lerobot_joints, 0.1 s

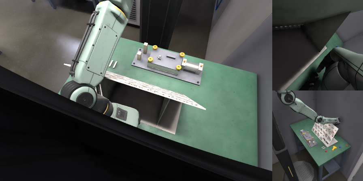R joints 4 38 32 34 -74 -121, 661 57 865, 19 -6 -98, -22 97 -11, 29, tips 20 23 149, 20 89 150, 8 52 89, -14 48 80. Torso joints 844. Base. Camera 725 134 1405, -38 -14 -92, -33 94 -1
{"j1.pos": 4.2, "j2.pos": 37.5, "j3.pos": 32.3, "j4.pos": 33.6, "j5.pos": -74.2, "j6.pos": -121.5, "grip.pos": 25, "thumb_x.pos": 19.6, "thumb_y.pos": 22.6, "thumb_z.pos": 148.5, "index_x.pos": 20.0, "index_y.pos": 89.4, "index_z.pos": 149.9, "middle_x.pos": 7.7, "middle_y.pos": 52.2, "middle_z.pos": 89.3, "ring_x.pos": -13.6, "ring_y.pos": 48.3, "ring_z.pos": 80.2, "t1.pos": 843.5, "forward.pos": 0.0, "left.pos": 0.0, "turn_left.pos": 0.0}

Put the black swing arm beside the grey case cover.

{"j1.pos": 4.4, "j2.pos": 37.6, "j3.pos": 31.6, "j4.pos": 34.5, "j5.pos": -72.8, "j6.pos": -118.7, "grip.pos": 25, "thumb_x.pos": 19.7, "thumb_y.pos": 22.5, "thumb_z.pos": 148.5, "index_x.pos": 19.9, "index_y.pos": 89.9, "index_z.pos": 150.0, "middle_x.pos": 7.7, "middle_y.pos": 52.5, "middle_z.pos": 88.9, "ring_x.pos": -13.7, "ring_y.pos": 47.6, "ring_z.pos": 79.6, "t1.pos": 843.6, "forward.pos": 0.1, "left.pos": 0.0, "turn_left.pos": 0.0}
